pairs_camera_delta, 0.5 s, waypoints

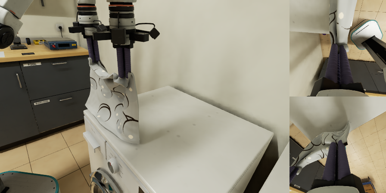R -60 -68 490, -1 87 49, 81 29 -51, 9. L -200 -149 638, 0 88 48, -57 39 -72, 9. Camera 406, 6 -90 -44

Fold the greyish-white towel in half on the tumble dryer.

R: position x=+33 y=+16 z=+39 rotation rx=+2.6 ry=+1.7 rz=-2.9 grip=-4 | L: position x=+33 y=+16 z=+39 rotation rx=+2.3 ry=+1.6 rz=-2.5 grip=-4
